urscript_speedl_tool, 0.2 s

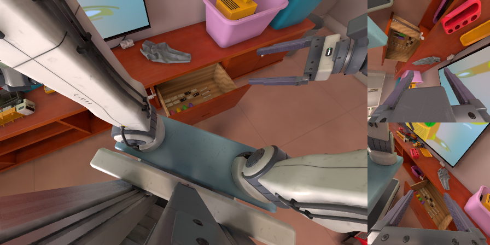R 207 262 271, -72 56 41, 30 -28 91, 80. L -330 279 275, 31 68 67, -90 -3 44, 80. Camera 818, 0 93 36, 100 0 0

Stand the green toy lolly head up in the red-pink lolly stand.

speedl(in_tool([0.000, 0.000, 0.000, 0.00, 0.00, 0.00]), a=5) # right
rq_move(0) # right
speedl(in_tool([0.000, -0.006, 0.015, 0.02, 0.01, 0.04]), a=5) # left
rq_move(0) # left
